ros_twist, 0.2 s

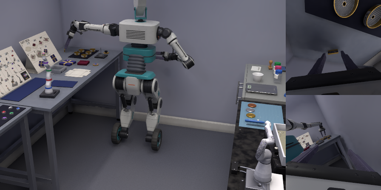R 304 -56 31, 17 98 -7, 81 -18 -56, 128. L 260 850 50, -18 41 -89, -90 -44 -1, 64. Base. Camera -2935 -950 1041, 88 27 -39, 30 -96 0

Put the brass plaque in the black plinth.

right_twist: {linear: {x: 0.000, y: 0.000, z: 0.000}, angular: {x: 0.00, y: 0.00, z: 0.00}}
right_gripper: {position: 0.128}
left_twist: {linear: {x: -0.008, y: 0.028, z: -0.058}, angular: {x: 0.00, y: 0.00, z: 0.00}}
left_gripper: {position: 0.064}
cmd_vel: {linear: {x: 0.000, y: 0.000}, angular: {z: 0.00}}
